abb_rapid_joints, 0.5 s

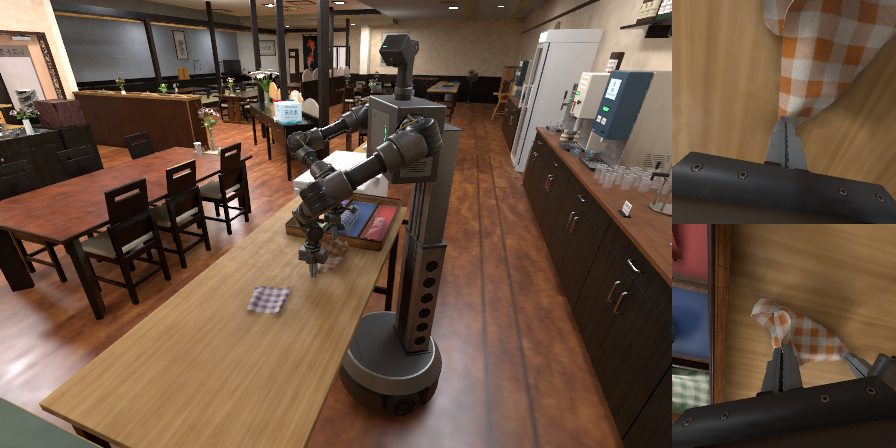R joints 72 -2 -118 111 -70 -26 27, 302 -32 115, 0 0 -100, 8 100 0, 2. L joints 66 8 -121 83 -53 -20 47, 414 96 14, 0 0 -100, -88 47 0, 2. Torso joints 921. Base. Camera 534 1261 841, -16 -88 -45, -98 18 0
T_ROB_R: MoveAbsJ [72.3,-2.2,-118.3,110.6,-70.0,-26.0,27.3], vmax, fine, tool0;
T_ROB_R: g_MoveTo 2.0;
T_ROB_L: MoveAbsJ [65.8,8.0,-121.1,82.9,-52.9,-19.8,47.2], vmax, fine, tool0;
T_ROB_L: g_MoveTo 1.5;
Set_torso [921.0];
Set_base [0.0,0.0,0.0];

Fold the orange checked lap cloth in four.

T_ROB_R: g_MoveTo 3.0;
T_ROB_L: MoveAbsJ [67.0,8.5,-120.3,85.3,-54.6,-20.2,48.9], vmax, fine, tool0;
T_ROB_L: g_MoveTo 2.2;
